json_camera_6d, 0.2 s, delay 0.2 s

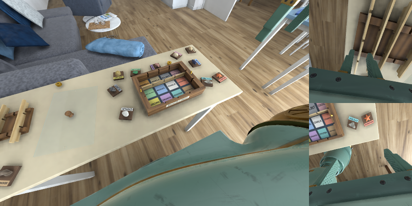R 337 -197 281, 0 50 86, 92 -35 20, 110. L -692 118 352, 0 51 86, 93 -31 18, 30. Base. Camera 1228, 0 -50 -86
{"right": {"position": [0.337, -0.197, 0.281], "rotation": [-0.400, -0.792, 0.461, 0.916, -0.347, 0.200], "gripper": 0.110}, "left": {"position": [-0.692, 0.118, 0.352], "rotation": [-0.357, -0.803, 0.477, 0.934, -0.306, 0.185], "gripper": 0.030}, "base": [0.000, 0.000, 0.000]}

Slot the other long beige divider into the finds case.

{"right": {"position": [0.338, -0.197, 0.281], "rotation": [-0.400, -0.792, 0.460, 0.916, -0.347, 0.200], "gripper": 0.110}, "left": {"position": [-0.693, 0.132, 0.377], "rotation": [-0.357, -0.803, 0.478, 0.934, -0.305, 0.186], "gripper": 0.030}, "base": [0.000, 0.000, 0.000]}
